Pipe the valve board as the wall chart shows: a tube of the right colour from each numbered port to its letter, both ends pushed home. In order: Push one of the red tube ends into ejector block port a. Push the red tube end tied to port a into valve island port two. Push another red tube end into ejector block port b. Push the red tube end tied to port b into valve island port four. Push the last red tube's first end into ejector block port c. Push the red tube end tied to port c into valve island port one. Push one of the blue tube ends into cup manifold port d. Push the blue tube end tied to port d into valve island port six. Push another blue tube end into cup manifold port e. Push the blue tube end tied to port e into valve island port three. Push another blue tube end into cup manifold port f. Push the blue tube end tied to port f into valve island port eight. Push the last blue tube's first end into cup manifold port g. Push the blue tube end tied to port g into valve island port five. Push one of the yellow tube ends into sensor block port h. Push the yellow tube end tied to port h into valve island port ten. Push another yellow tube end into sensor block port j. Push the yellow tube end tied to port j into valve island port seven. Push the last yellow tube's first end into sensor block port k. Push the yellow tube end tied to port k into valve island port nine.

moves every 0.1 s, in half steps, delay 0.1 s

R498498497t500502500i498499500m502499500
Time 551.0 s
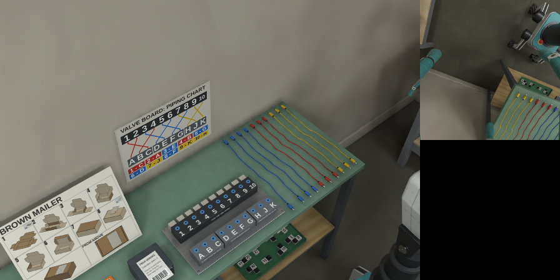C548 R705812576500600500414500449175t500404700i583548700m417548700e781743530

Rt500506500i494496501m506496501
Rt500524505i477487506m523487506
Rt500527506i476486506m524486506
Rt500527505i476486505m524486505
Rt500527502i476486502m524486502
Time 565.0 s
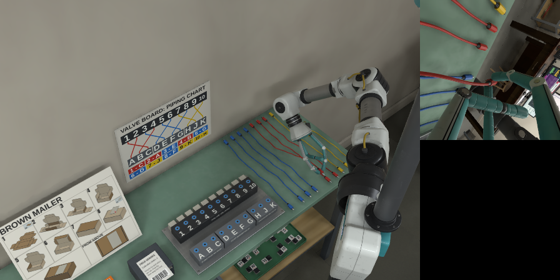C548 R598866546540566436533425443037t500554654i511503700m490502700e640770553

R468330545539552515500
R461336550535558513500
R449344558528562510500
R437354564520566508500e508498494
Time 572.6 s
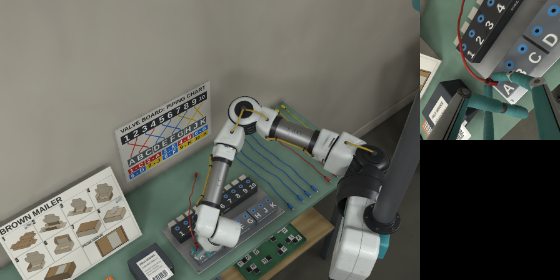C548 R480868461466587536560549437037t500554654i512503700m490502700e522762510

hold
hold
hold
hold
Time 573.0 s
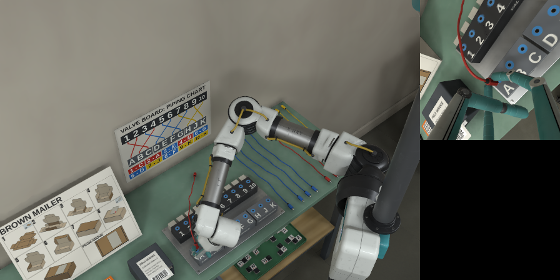C548 R480868461466587536560549437037t500554654i512503700m490502700e522762510

hold
hold
hold
hold
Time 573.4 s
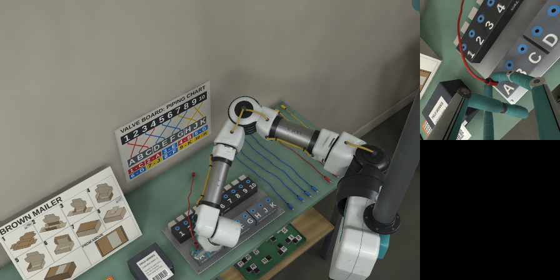C548 R480868461466587536560549437037t500554654i512503700m490502700e522762510

hold
hold
hold
hold
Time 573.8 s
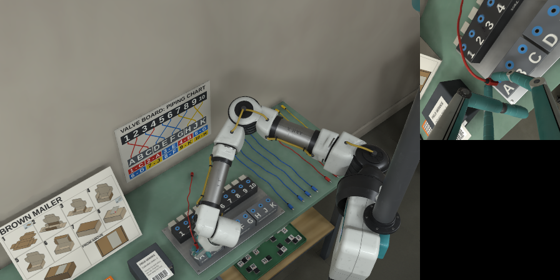C548 R480868461466587536560549437037t500554654i512503700m490502700e522762510

hold
hold
hold
hold
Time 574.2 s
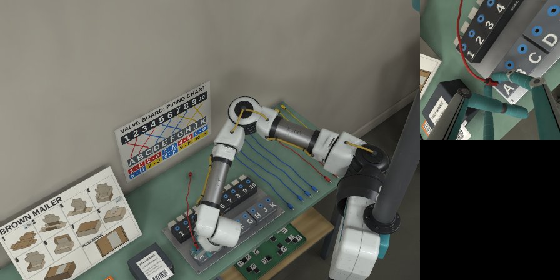C548 R480868461466587536560549437037t500554654i512503700m490502700e522762510

hold
hold
hold
hold
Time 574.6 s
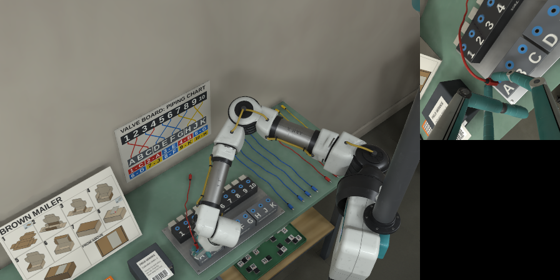C548 R480868461466587536560549437037t500554654i512503700m490502700e522762510

hold
hold
hold
hold
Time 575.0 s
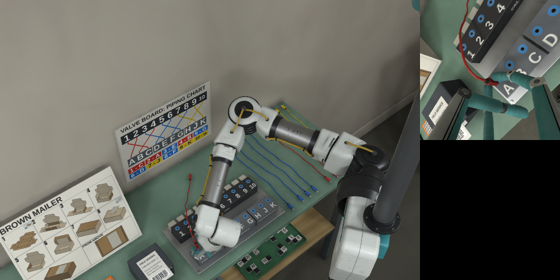C548 R480868461466587536560549437037t500554654i512503700m490502700e522762510

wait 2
R502500496505500504500
R504502495511500509500
R504504492516500513500
R503504493518500517500
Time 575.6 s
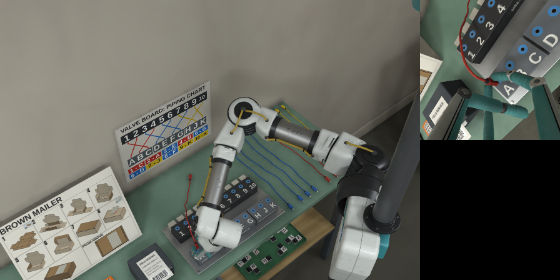C548 R480868461465586538559552438037t500554654i512503700m490502700e521762509

R503504493521500517500
R503506493522500519500
R504506492522500519500e475512444
R504506492521500517500e478514445
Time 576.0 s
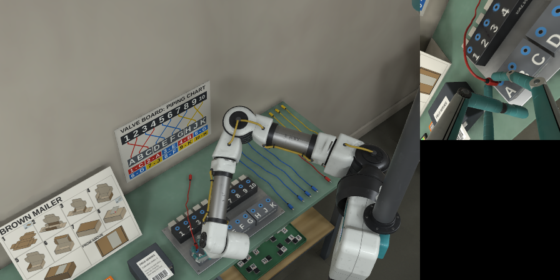C548 R480869461456576548553566446037t500554654i512503700m490502700e516764498

R504504495517500515500e483514453
R504504495516500513500
hold
hold
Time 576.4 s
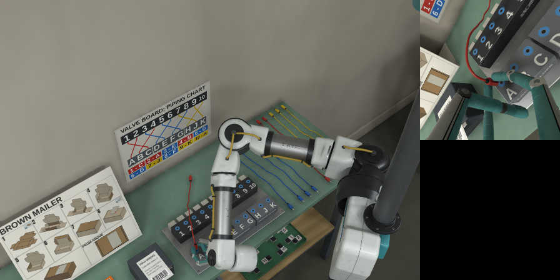C548 R480869461449566555547575453037t500554654i512503700m490502700e513767490

hold
R502500499
hold
hold
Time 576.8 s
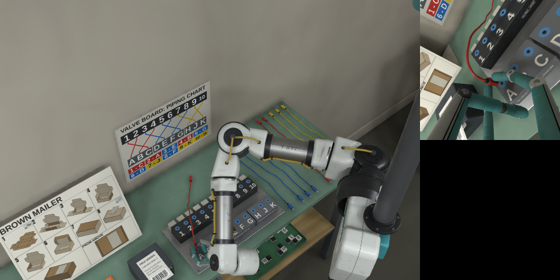C548 R480869461449565556546576454037t500554654i512503700m490502700e513767490

hold
hold
hold
hold
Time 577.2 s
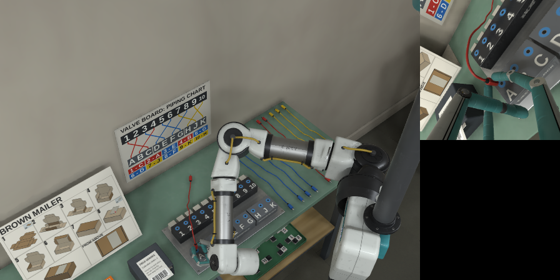C548 R480869461449565556546576454037t500554654i512503700m490502700e513767490

hold
hold
hold
hold
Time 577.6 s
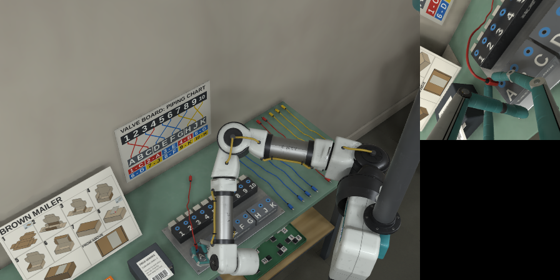C548 R480869461449565556546576454037t500554654i512503700m490502700e513767490

hold
R502500499
R500504500
R500506500
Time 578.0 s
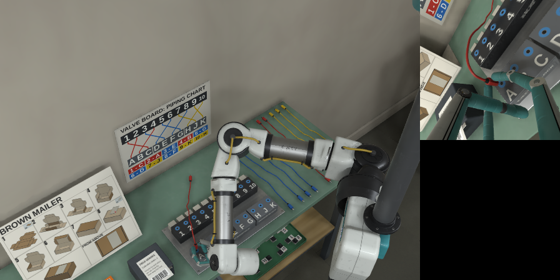C548 R480870461449565556546576454037t500554654i512503700m490502700e513767490

R502508499
R502508499
R502508496
R502508496504500502500
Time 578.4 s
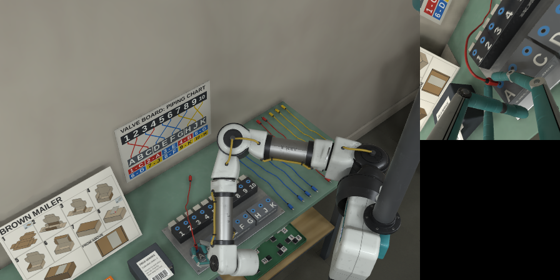C548 R480871461449565556546576454037t500554654i512503700m490502700e513769490

R502506496505500504500
R502504496
hold
hold
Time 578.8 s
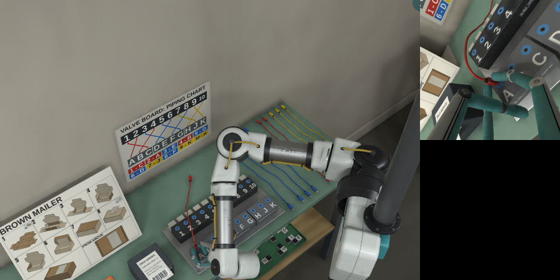C548 R480872461448563557545578456037t500554654i512502700m490501700e513770488

hold
R502502496506500506500i492498498m508498498
R504502492511500509500m509497497
R504504492i492497497
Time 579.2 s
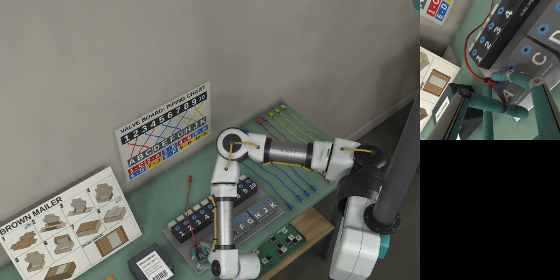C548 R480872461447561558544579457037t500554654i512501700m490500700e512770487

R503504493508500504500
Rm508498497
Ri492498498
hold
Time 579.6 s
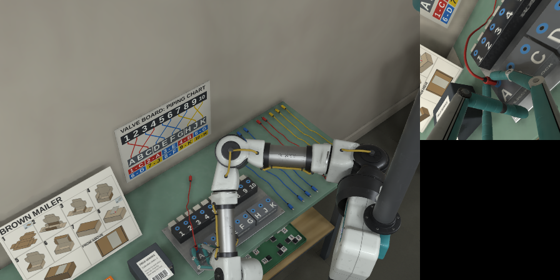C548 R480873460445557561541582460037t500554654i512499700m490498699e511773483

hold
hold
R502500499
R502502499
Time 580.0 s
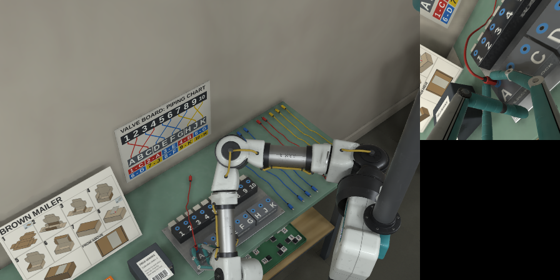C548 R480873460445557561541582460037t500554654i512499700m491498699e511773483

hold
hold
R501500497
hold
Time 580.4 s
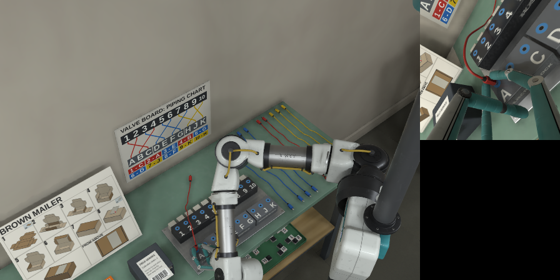C548 R480873460445557561541582460037t500554654i512498700m491497699e511773483

hold
R501502497
hold
R501502497
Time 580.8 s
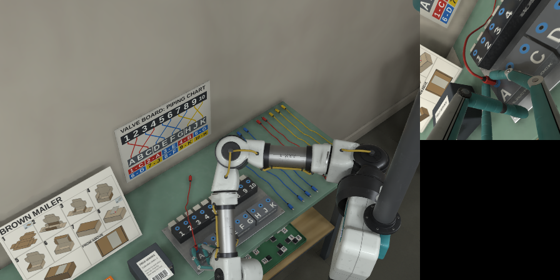C548 R480874460445557561541582460037t500554654i512498700m491497699e511773483

R501502497
hold
hold
R501500497
hold
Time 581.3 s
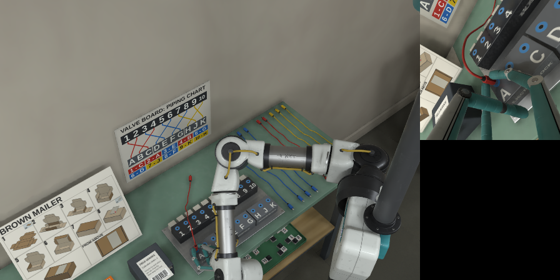C548 R480874460445557561541582460038t500554654i512497700m491497699e511774483

R501500497503500501500
R502502496508500504500
R503504493510500508500
R503506493
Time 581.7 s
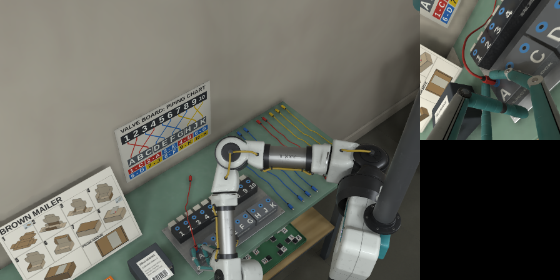C548 R480874460445555562540583462038t500554654i512497700m491497699e511775480

hold
hold
hold
R500502500
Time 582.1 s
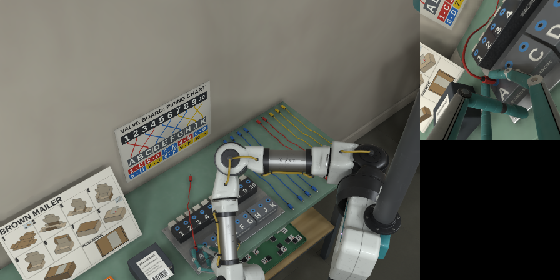C548 R480874460443553564538585464038t500554654i512497699m491496699e511776479

R501504502
hold
hold
hold
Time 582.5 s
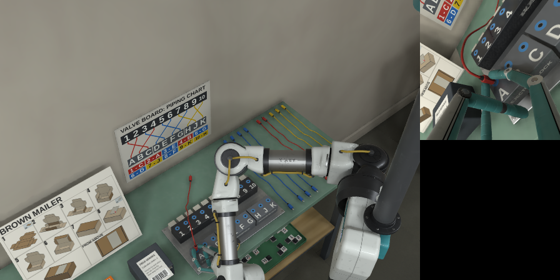C548 R480875460443553563538585464038t500554654i512497700m491496699e511776479

hold
hold
hold
R502502496506500506500
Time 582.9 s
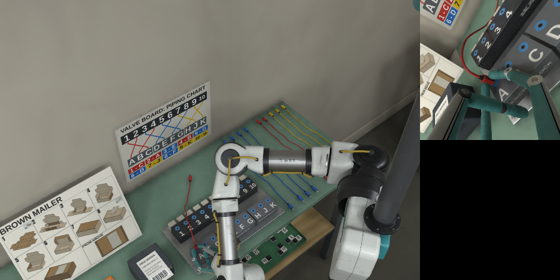C548 R480875460443553563538585464038t500554654i512497700m491496699e511776479

R504504495509500511500
R504506495509500511500
R502506496
hold
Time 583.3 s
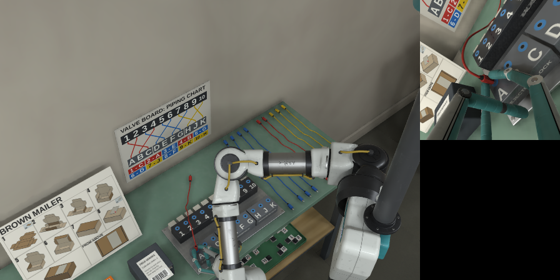C548 R480875460441548565535588467038t500554654i512497700m491496699e511779476

R502502499
hold
hold
R502502499
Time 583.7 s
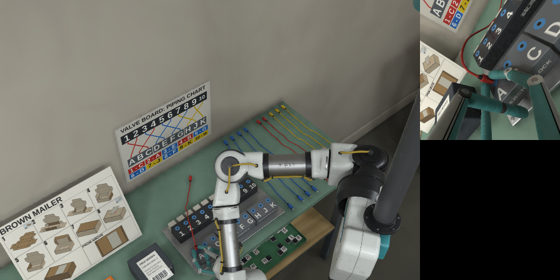C548 R480875460441546566534588468038t500554654i512497700m491496699e511780475

R502504499
hold
hold
hold
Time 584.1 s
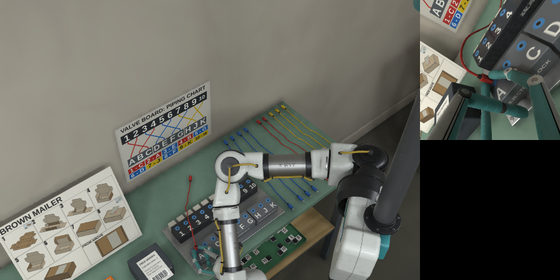C548 R480876460441546566534588468038t500554654i512497700m491496698e511780475

hold
hold
Ri507504500m491505500
Ri509505499m493504498
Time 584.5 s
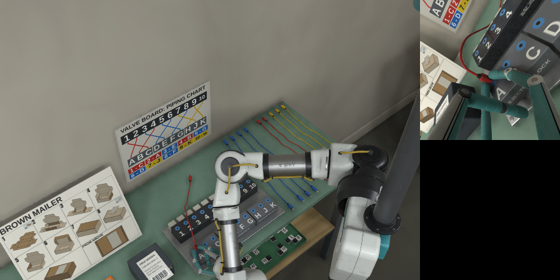C548 R480876460441546566534588468038t500554654i512497700m491496698e511780475

Rm493504498
Ri504505500m494506500
Ri498506501m498506502
Ri494508502m500504502
